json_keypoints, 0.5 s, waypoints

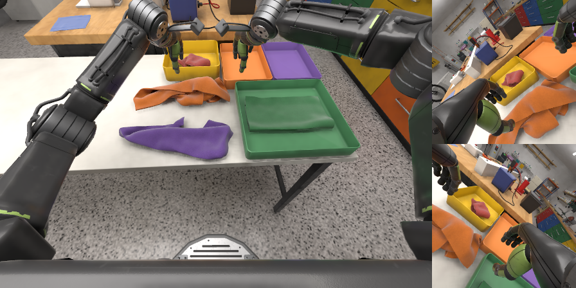R 676 -78 161, 14 2 -99, 98 16 14, 50, tips 15 14 124, 21 79 126, 4 79 126, -12 80 122, -28 82 109. L 669 128 162, 14 0 -99, -99 2 -14, 50, tips 15 -14 125, 21 -79 126, 4 -80 125, -13 -80 121, -28 -81 109. Base. Head 0 55. Camera 96 3 510, 57 0 -82, 0 -100 0
{"right": {"points": [659.4, -80.9, 280.2, 641.9, -83.6, 156.4, 710.4, -72.2, 166.3], "thumb": [15.1, 14.0, 124.3], "index": [21.2, 78.9, 125.6], "middle": [4.3, 79.4, 125.7], "ring": [-12.2, 80.0, 121.8], "little": [-28.0, 81.9, 108.8]}, "left": {"points": [652.0, 128.0, 281.2, 634.1, 128.4, 157.4, 703.8, 126.7, 167.3], "thumb": [14.8, -14.0, 124.6], "index": [20.7, -79.3, 125.6], "middle": [4.0, -79.6, 125.1], "ring": [-12.8, -79.6, 121.1], "little": [-27.9, -81.3, 108.8]}, "base": [0.0, 0.0, 0.000], "head": [-0.001, 0.961]}

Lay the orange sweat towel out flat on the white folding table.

{"right": {"points": [659.4, -81.9, 280.1, 641.8, -84.4, 156.3, 710.4, -72.9, 166.3], "thumb": [14.9, 13.8, 124.2], "middle": [4.4, 79.4, 125.7], "ring": [-12.2, 80.2, 121.8], "little": [-28.0, 82.1, 108.8]}, "left": {"points": [651.8, 126.8, 281.3, 633.9, 127.4, 157.6, 703.6, 125.7, 167.5], "thumb": [14.7, -13.6, 124.4], "index": [20.6, -79.5, 125.7], "little": [-27.9, -81.5, 108.8]}, "base": [16.9, 88.9, 0.000]}
